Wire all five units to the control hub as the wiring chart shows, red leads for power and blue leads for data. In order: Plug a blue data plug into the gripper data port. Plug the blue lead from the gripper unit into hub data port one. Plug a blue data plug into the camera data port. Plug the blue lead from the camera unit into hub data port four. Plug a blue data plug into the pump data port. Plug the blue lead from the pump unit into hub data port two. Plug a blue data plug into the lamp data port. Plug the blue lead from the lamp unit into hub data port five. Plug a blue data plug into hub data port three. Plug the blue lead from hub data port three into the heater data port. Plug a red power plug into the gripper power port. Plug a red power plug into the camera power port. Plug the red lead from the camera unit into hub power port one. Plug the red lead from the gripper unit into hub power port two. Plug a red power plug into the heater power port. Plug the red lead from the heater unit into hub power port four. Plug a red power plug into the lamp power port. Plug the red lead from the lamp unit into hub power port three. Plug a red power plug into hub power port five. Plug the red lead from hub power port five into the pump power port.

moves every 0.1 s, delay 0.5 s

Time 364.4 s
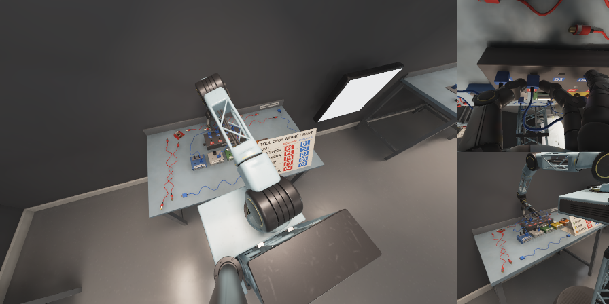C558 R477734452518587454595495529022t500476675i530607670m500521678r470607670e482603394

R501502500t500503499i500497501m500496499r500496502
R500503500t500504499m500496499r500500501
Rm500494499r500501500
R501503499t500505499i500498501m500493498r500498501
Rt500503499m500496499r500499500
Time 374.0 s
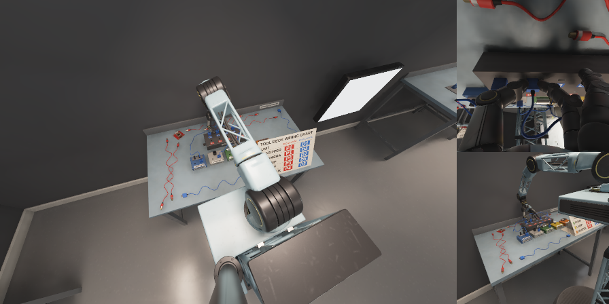C558 R477737453519587454595495530013t500481674i530596676m500517677r470595676e483606395

R499494501501500501500t500491502m500505501
R499487502503500502500m500501500r500505496
R500479503505500502500t500500501m500499500
R500474503506501502500t500502500
R499469504506501502500t500503499
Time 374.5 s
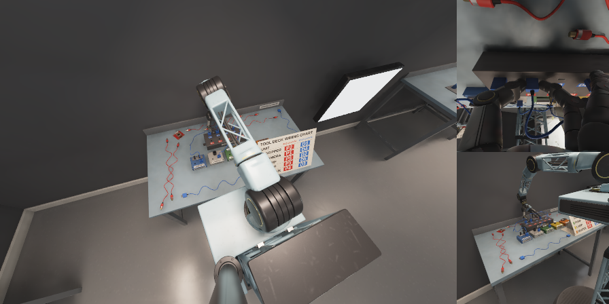C558 R478737453518587454595495530026t500475675i530614665m500524677r470616664e483606395

R498466504506500502500
R498466504505500502500
R499466504505500503500
R499467504505500503500
R499467504505500502500
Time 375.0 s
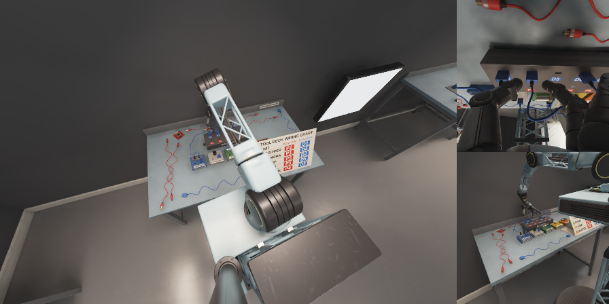C558 R477729454515590460596497529038t500468677i530625657m500529678r470625657e483595393

R499469503505500502500
R499472503505500502500
R499477502504501502500
R499483502
R499491501501500500500
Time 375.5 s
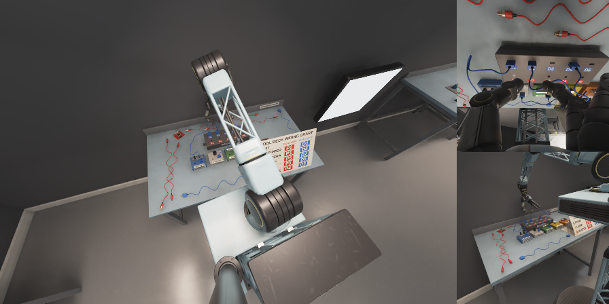C558 R476712457511595470596498528036t500470676i530625657m500529678r470625657e484576387

hold
hold
hold
hold
R497500492501497502500
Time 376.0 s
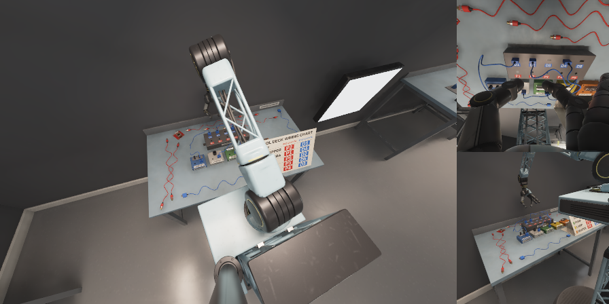C558 R476698458507597477596499527036t500470676i530625657m500529678r470625657e486564381

R493500483502495504500
R489499474503492505500
R486499468504489506500
R483500463504488508500
R483499460504487509500
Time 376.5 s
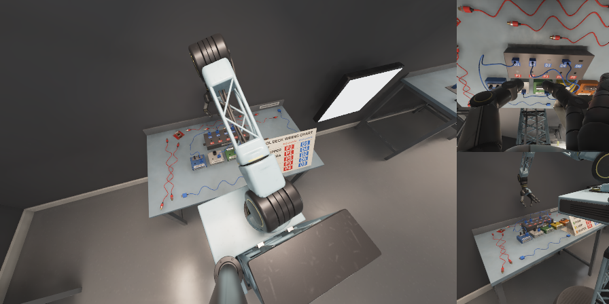C558 R476698458508597477596499528036t500470676i530625657m500529678r470625657e486563381

R483499459504487509500
R482500459505487508500
R482500460505487509500
R483500460504487509500
R484500460504487509500
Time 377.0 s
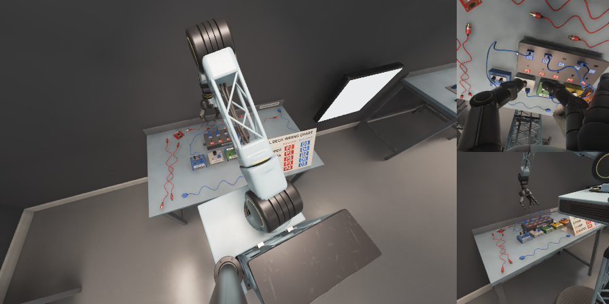C558 R468698442499599484589508545036t500470676i530625657m500529678r470625657e488551373

R483500460504486509500
R483501460504486509500
R485503459504487509500
R487507459504488509500
R488512458504488509500
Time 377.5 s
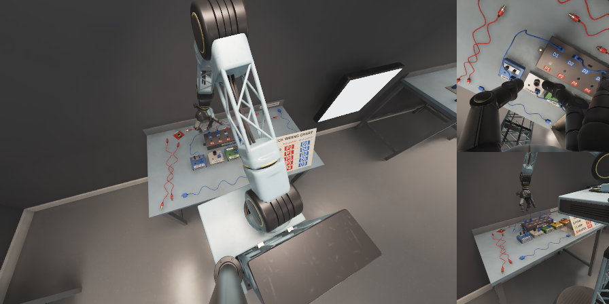C558 R458698421487599492573515567036t500470676i530625657m500529678r470625657e494537364

R488517457504488509500
R489519457503488509500
R490520457503488508500
R490521457503487508500
R489521457504488509500
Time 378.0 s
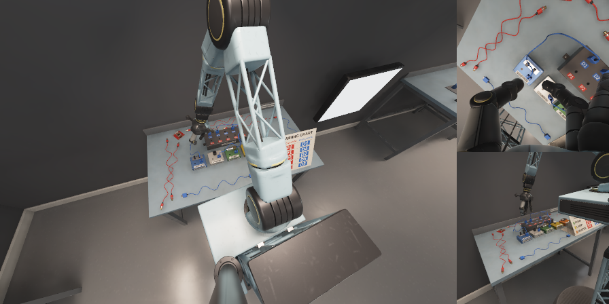C558 R449700399473596496551518584036t500470676i530625657m500529678r470625657e505531362

R490520457504488510500
R491520457503488509500
R490520456503488509500
R489521456504488509500e506547529
R490521457504488509500
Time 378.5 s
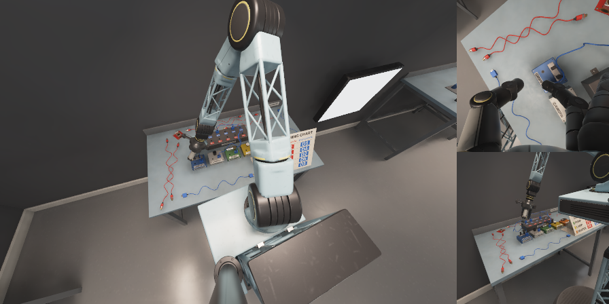C558 R443710376461592495527517595036t500470676i530625657m500529678r470625657e518540375

R490522457503488508500
R490523458503488508500
R490526462504489508500
R491530467503490507500
R493534474503491506500
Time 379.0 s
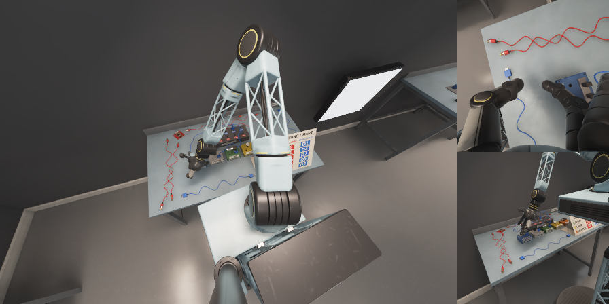C558 R438720355450586492505512599036t500470676i530625657m500529678r470625657e525561391

R494535480502493505500
R496530485502495504500
R497522490501496503500
R498512495
hold
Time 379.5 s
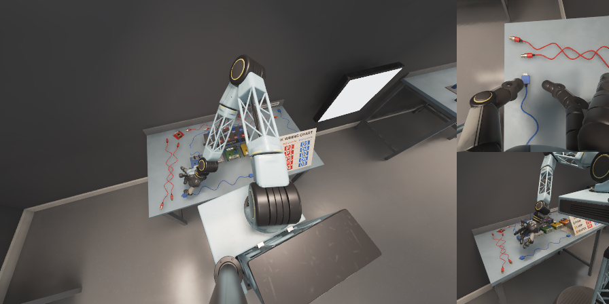C558 R432733334441579486483504598036t500470676i530625657m500529678r470625657e519589401

hold
hold
hold
R500502500
R499504501
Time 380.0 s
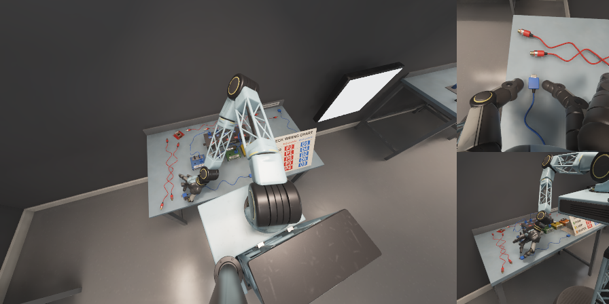C558 R430746327437576483474500596036t500470676i530625657m500528678r470625657e517610405

R498506501
R498507501
R499508501501500500500
R499508501
R499507501
R499505501
hold
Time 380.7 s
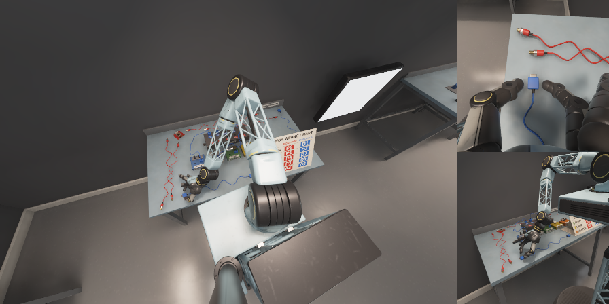C558 R429748327437576483474500596036t500470676i530625657m500528678r470625657e517611405

R500501500
hold
hold
hold
R500500500
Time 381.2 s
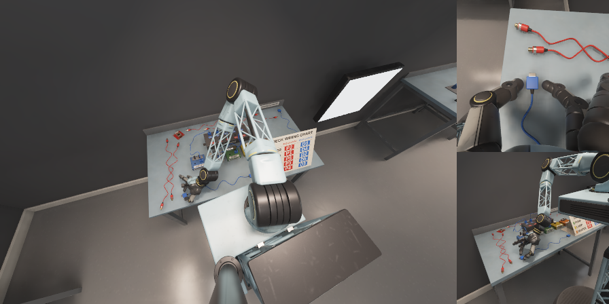C558 R429751328437576484474499596036t500470676i530625657m500528678r470625657e516615405

R500501500
R500502500
R500502500
R500502500
R500500500
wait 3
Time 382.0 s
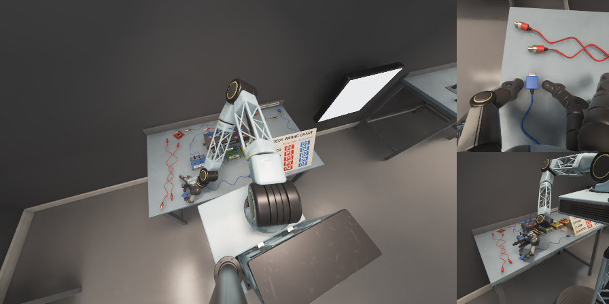C558 R428752328437576484474499596035t500470676i530625657m500528678r470625657e515615405

hold
Rt500499501
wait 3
R500500500
hold
hold
Rt500504500m500497500
Rt500506500m500495500
Rm500495500
Rt500506500m500495500
Rt500506500m500495500
Rt500506500m500495500
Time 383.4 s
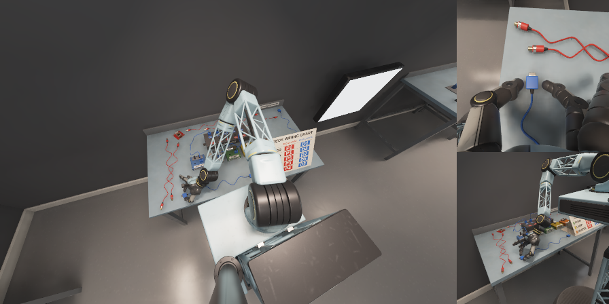C558 R429752328437576484474499596035t500470676i530625657m500528678r470625657e516615405

Rt500502499m500498499
Rt500504498i500498502m500494497r500498502
Rt500506497i500493506m500490496r500493506
Rt500504498m500494498r500492507
Rt500503499i500493506m500496499r500493506
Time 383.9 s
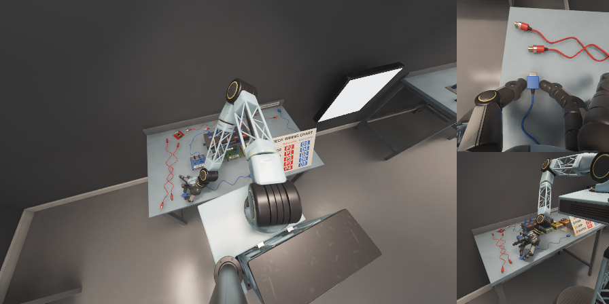C558 R429752328437576484474499596022t500477677i530625657m500522679r470625657e515615405

Ri500495504
Rm500495499
Rt500504499m500494498r500496503
Ri500497502m500493498r500495504
R501499498t500505498i500496503m500492497r500493505
R501497495t500506498i500494504m500491497r500492506
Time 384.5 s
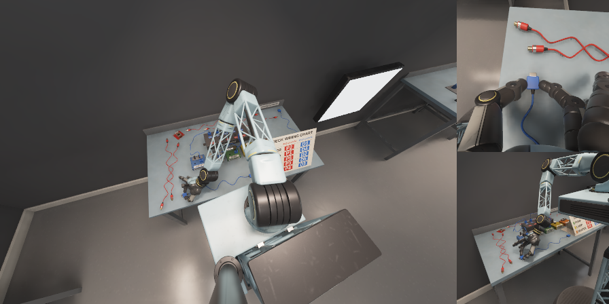C558 R428752328437576484474499596021t500477676i530618663m500522678r470620661e515615405

R502496491i500493504r500492506
R504498487i500495503r500492505
R506500483t500505499i500495503m500493498r500495503
R506500481t500504499i500495502r500499501
R506500480t500505499i500497502r500496502
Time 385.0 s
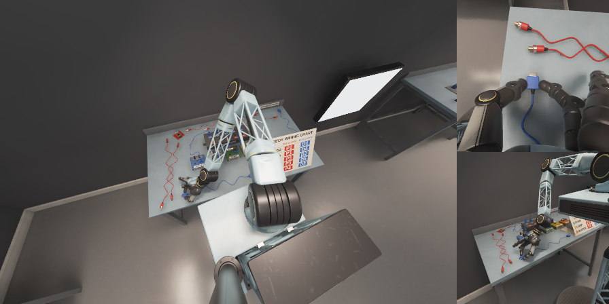C558 R429752327437576484474498596021t500477676i530612667m500522678r470616665e515615405

R506501481t500506498i500497501m500492498r500495503
R505501484i500495502r500496503
R504501488i500496502m500491497r500493504
R502500492i500495502r500494504
Ri500496502r500497502
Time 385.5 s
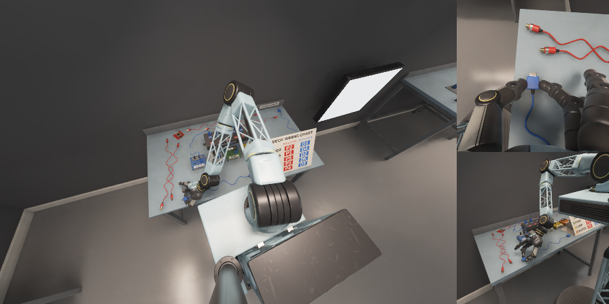C558 R431751320437576484474498596021t500477676i530604672m500522678r470610668e512617405

Rr500495503
R500501500
Rr500496502
Rr500495503
hold
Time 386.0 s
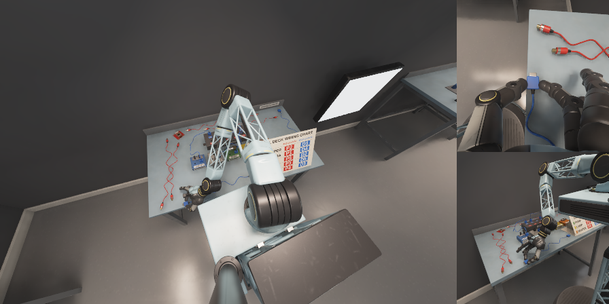C558 R433751313437576484474498596021t500478676i530598675m500522678r470608670e509622404

Rr500493504
hold
R500501499
R501502498
R501504497
R501504498
R501504498
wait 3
